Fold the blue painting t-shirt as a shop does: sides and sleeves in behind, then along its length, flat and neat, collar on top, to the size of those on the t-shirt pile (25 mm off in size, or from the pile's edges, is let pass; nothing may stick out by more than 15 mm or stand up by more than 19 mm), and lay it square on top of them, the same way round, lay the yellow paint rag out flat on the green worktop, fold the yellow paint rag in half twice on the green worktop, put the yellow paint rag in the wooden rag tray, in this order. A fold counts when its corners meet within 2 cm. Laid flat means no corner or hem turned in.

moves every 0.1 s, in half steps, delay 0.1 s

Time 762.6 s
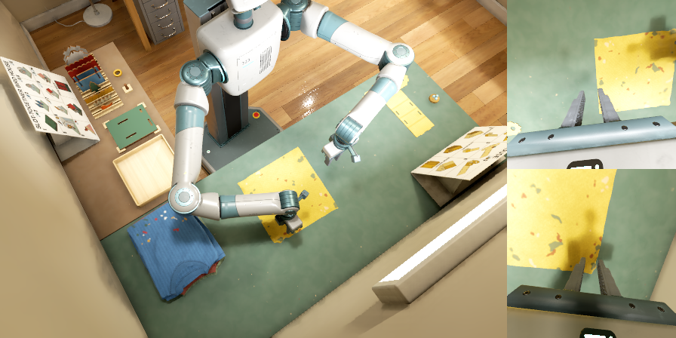C569 R537844317507599488554486417030e447767325 L582820380500600500416500446032e630751450

R490514501504532502504
R487520501507542502500
R484522501510546502500
R484522501510546502497
R484522501510546502500
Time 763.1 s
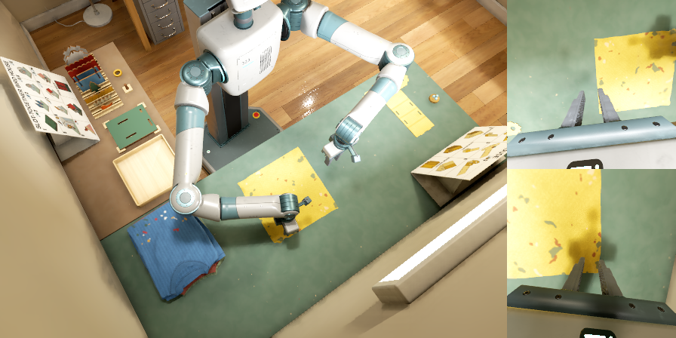C569 R534848316503600492529492405031e448769326 L582820380500600500416500446032e630751450

R487520501508546503500e506510500
R486520502508546503500
R487520501508546503500
R487518501507544502500
R490522501506532500500
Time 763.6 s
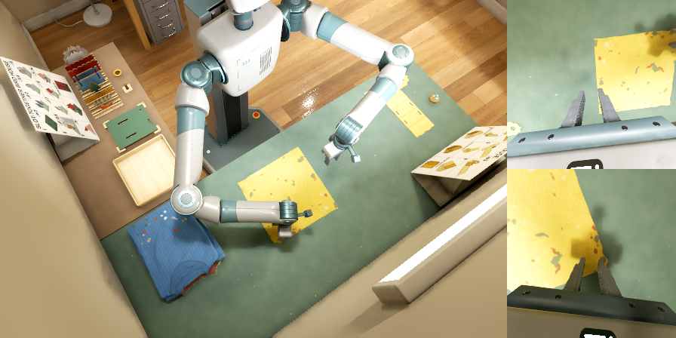C569 R532853316500600498495498400031e448772326 L582820380500600500416500446032e630751451

R494526503
R499530501
R500530500
R500528503
R500520503
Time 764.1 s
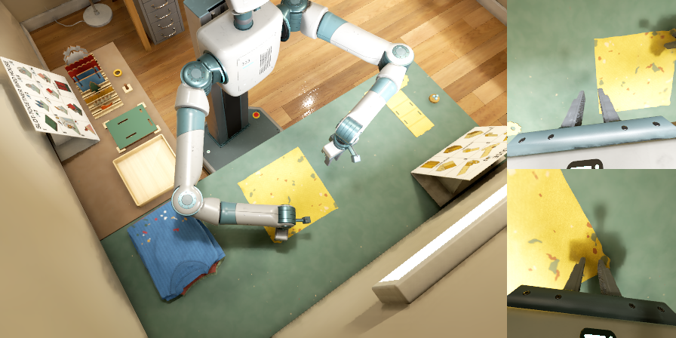C569 R531860316500600500487500401031e448776326 L582820380500600500416500446032e630751451

R500516503
R500514503
R500510503
hold
hold
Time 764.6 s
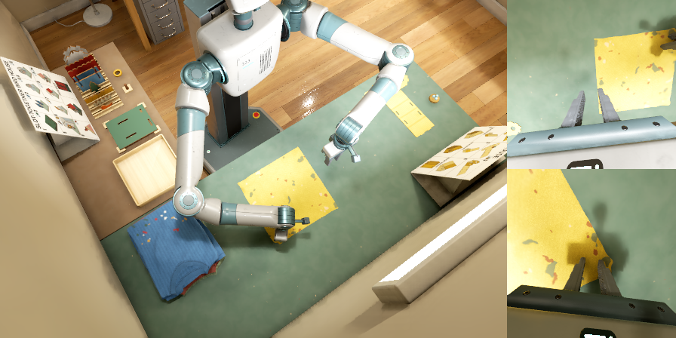C569 R531863316500600500487500401031e448777327 L582820380500600500416500446032e630751451

R500500503500500500497
hold
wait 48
R501500504500500500495
hold
hold
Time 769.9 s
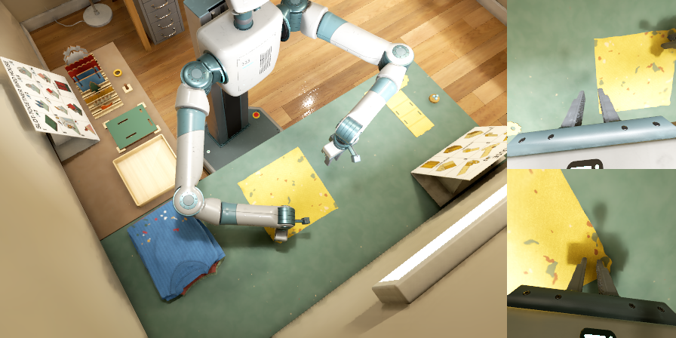C569 R531863316500600500487500401023e448777327 L582820380500600500416500446032e630751450

hold
R500500503500500500495
hold
hold
hold
R500500503500500500496
